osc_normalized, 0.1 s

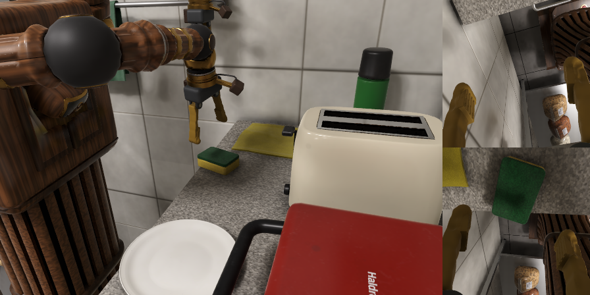R 373 199 115, -1 16 -99, -29 -95 -15, 95. L 284 403 248, -1 -1 -100, 0 -100 1, 100. Camera 663 -480 430, -32 83 -45, 94 34 -5

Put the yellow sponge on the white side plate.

[0.000, 0.006, -0.003, 0.000, 0.000, 0.000, -0.90, 0.000, 0.000, 0.000, 0.000, 0.000, 0.000, -1.00]
